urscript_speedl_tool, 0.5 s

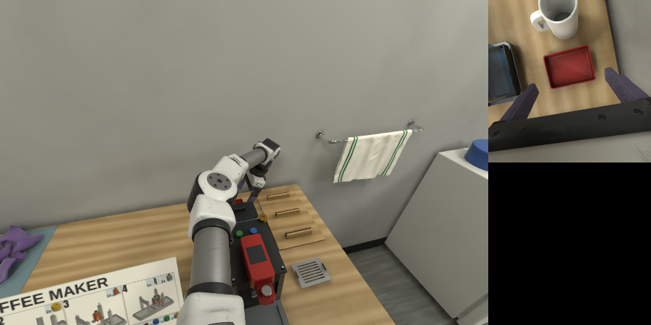R -4 599 634, -41 91 -10, -23 0 97, 110. Base. Camera 680, 0 57 82, 100 0 0

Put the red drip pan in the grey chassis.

speedl(in_tool([-0.032, 0.000, 0.068, 0.01, 0.00, -0.02]), a=5)
rq_move(0)
set_base([0.000, 0.000, 0.000])
